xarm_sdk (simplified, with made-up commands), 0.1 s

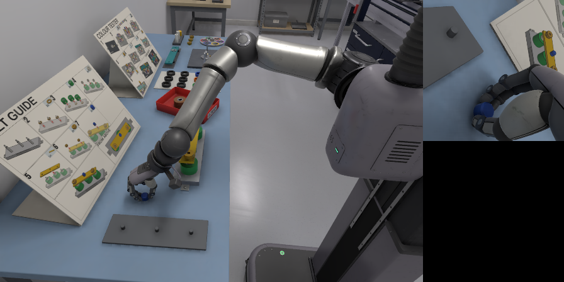R 581 28 814, 0 0 -100, 98 17 0, 14, tips 13 24 104, 20 51 105, 5 51 105, -8 34 55. Base. Camera 374 466 1396, 5 -77 -64, -100 -9 3
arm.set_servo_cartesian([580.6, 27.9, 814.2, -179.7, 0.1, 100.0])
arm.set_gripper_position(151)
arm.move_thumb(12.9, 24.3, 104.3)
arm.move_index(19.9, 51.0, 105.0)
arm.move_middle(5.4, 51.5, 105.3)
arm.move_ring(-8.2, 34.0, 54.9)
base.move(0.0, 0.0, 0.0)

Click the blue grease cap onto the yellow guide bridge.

arm.set_servo_cartesian([577.5, 22.6, 830.3, -180.2, 0.1, 99.5])
arm.set_gripper_position(0)
arm.move_thumb(14.9, 45.3, 96.3)
arm.move_index(18.4, 42.9, 102.7)
arm.move_middle(4.4, 42.4, 101.3)
arm.move_ring(-8.2, 34.0, 52.1)
base.move(-0.1, 0.1, 0.0)
